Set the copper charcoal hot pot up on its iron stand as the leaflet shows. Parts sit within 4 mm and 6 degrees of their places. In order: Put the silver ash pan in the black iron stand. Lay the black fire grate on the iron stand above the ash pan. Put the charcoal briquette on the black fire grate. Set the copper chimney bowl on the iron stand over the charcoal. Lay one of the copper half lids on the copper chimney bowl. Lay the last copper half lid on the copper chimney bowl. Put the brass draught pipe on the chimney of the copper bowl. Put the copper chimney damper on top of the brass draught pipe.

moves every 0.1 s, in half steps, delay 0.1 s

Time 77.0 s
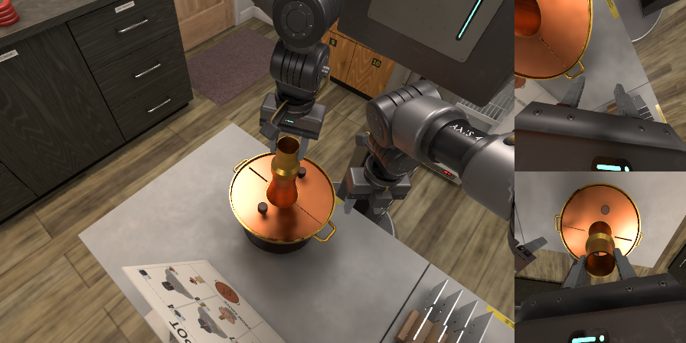C554 R515630354500600500405500531047e474535388 L557654334500600500600500501054e568559280

R501530502
R501522502
hold
R502504499
hold
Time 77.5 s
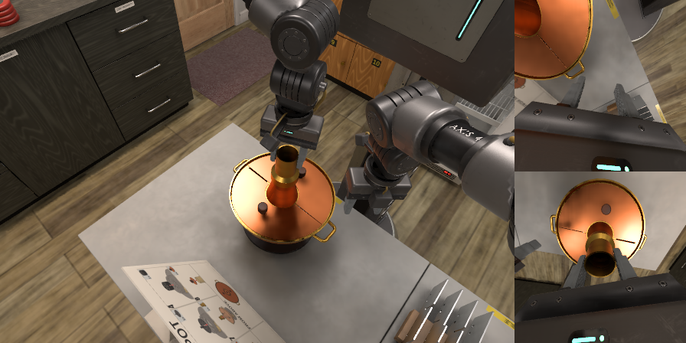C554 R515636354500600500405500531047e473539387 L557654334500600500600500501054e568559280

hold
R502502499500500500530
hold
hold
hold
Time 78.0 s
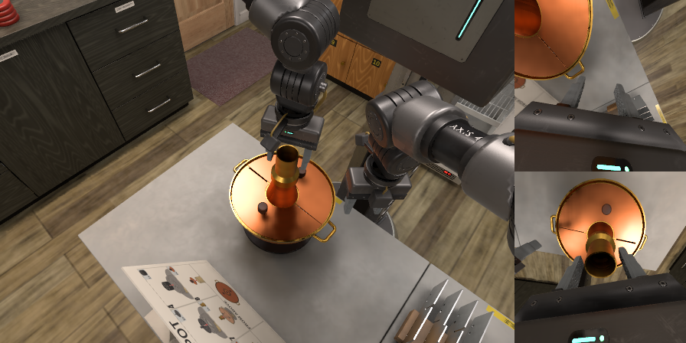C554 R515636354500600500405500532078e473539387 L557654334500600500600500501054e568559280

hold
hold
R500486500
R500464500
R503446505
R506442513
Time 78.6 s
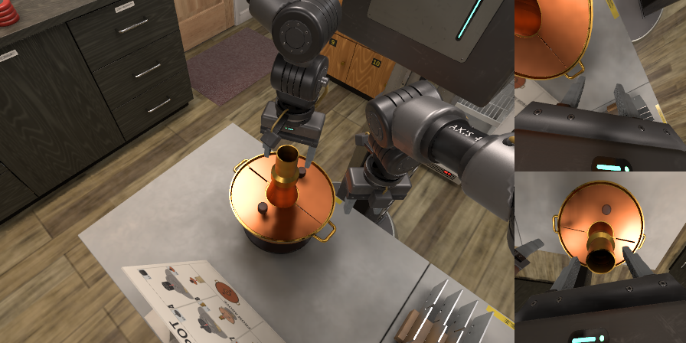C554 R516631354500600500405500532077e473535388 L557654333500600500600500501054e568559280

R510460529498500501500
R511490550496500500500
R508528567494500501500
R499562576492500502500e473544518
R490586571493500504500
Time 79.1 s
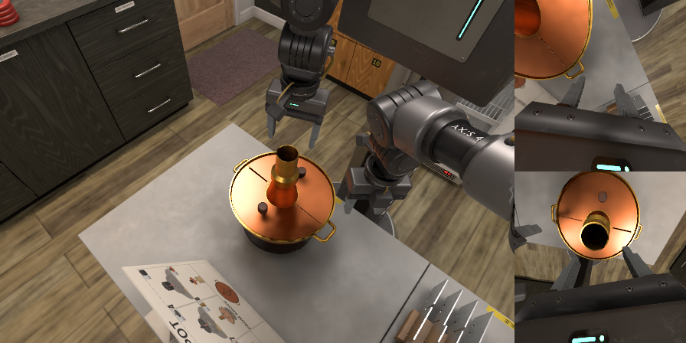C554 R517631365499600496405500532077e470535393 L557654334500600500600500501054e568559280

R486600567493500504500
R487598564492500502500
R491592573492500502500
R497584580492500502500
R501578589493500504500
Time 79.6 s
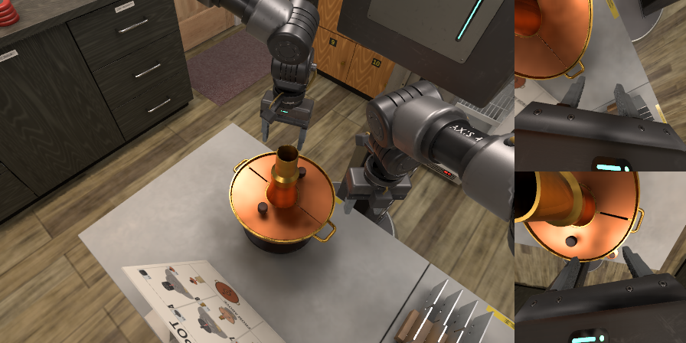C554 R515653382497599489405500531077e463558398 L557654334500600500600500501054e568559280

R502580586493500504500
R502588577493500504500
R500598560493500504500e487616573
R499602538e489608588
R498590519e493590586
